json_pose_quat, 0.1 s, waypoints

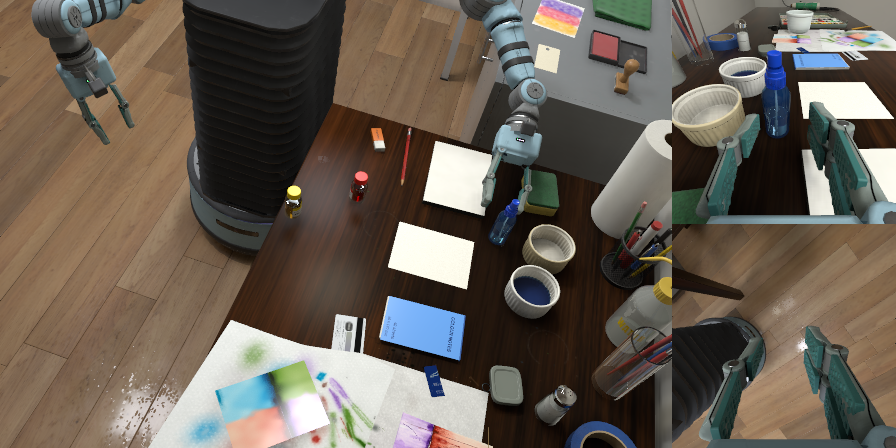R 549 -110 829, 0 26 -97, 79 -59 -16, 44. L 415 652 812, 92 5 -38, 5 -100 1, 52. Camera 1280 483 1712, -60 -11 -79, -31 95 11
{"right": {"position": [0.549, -0.110, 0.829], "rotation": [0.118, -0.891, -0.436, -0.055], "gripper": 0.044}, "left": {"position": [0.415, 0.652, 0.812], "rotation": [0.011, -0.831, -0.024, -0.556], "gripper": 0.052}}

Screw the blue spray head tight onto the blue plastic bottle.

{"right": {"position": [0.549, -0.109, 0.829], "rotation": [0.119, -0.888, -0.439, -0.059]}, "left": {"position": [0.412, 0.596, 0.830], "rotation": [-0.069, -0.804, 0.077, -0.586]}}
